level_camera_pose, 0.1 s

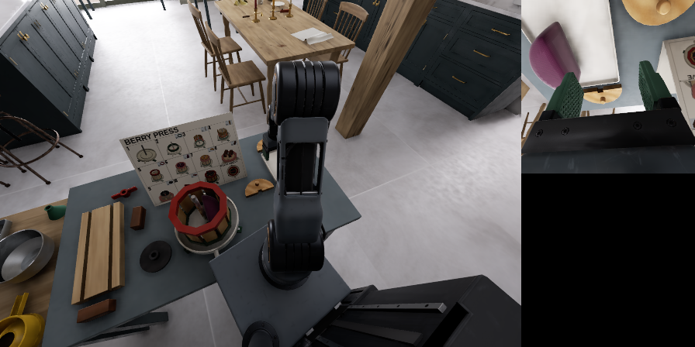R 60 609 530, -1 100 -1, -92 -1 -40, 72. Base. Camera 1522, 0 82 57, 100 0 0
R515652382499600499408499460072 B500500500

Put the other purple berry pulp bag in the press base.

R527657387500600500408500460072
